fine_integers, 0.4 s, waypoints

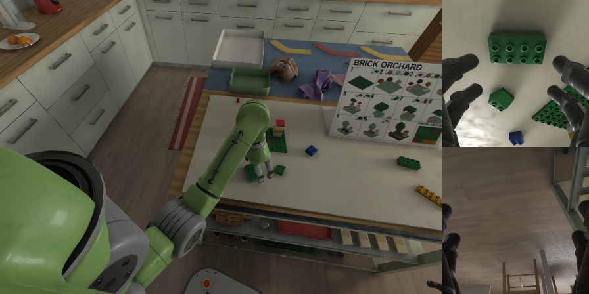R 306 -528 824, 3 -21 -98, 99 12 0, 126, tips 18 -74 147, 18 74 147, -18 74 147, -18 -74 147. L 495 62 917, 14 -15 -98, 72 70 0, 76, tips 19 46 147, 18 -46 146, -18 -46 147, -18 46 147. Base. Head 24 52. Camera 101 29 1508, 56 25 -79, 40 -92 0
30594,-52817,82365,19710,22302,-2026,12610,1843,-7386,14667,1842,7368,14672,-1842,7369,14672,-1842,-7369,14672,49533,6201,91685,11452,27181,-1261,7613,1870,4597,14682,1842,-4616,14641,-1842,-4576,14658,-1842,4589,14671,0,0,0,4110,9086

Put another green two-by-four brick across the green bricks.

30600,-52816,82359,19706,22298,-2031,12610,1842,-7381,14669,1842,7362,14675,-1842,7362,14675,-1842,-7362,14675,49647,6341,89238,11327,27183,-1148,7650,1870,4589,14617,1842,-4651,14640,-1842,-4571,14657,-1842,4624,14671,11,-10,-2,4129,9086
